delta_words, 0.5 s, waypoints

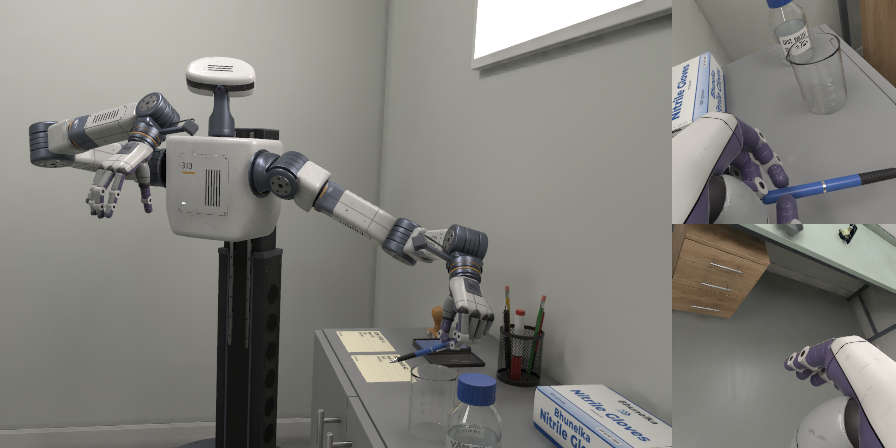R -410 131 1216, 0 100 0, -41 0 -91, 96, tips 15 -12 123, 21 106 124, 4 106 125, -13 107 122, -28 104 102. L 217 346 1071, -29 95 -13, -23 6 97, 1, tips 18 -33 106, 18 -56 108, 7 -43 71, -10 -41 63, -21 -39 57. Camera 419, 0 12 99, 100 -4 0

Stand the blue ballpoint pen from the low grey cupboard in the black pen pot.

R right 0 L right 3 up 25 near 5 tipaway 5 cw 5 tipright 32 close 1t500500500i501502499m500500500r500500500l500500500
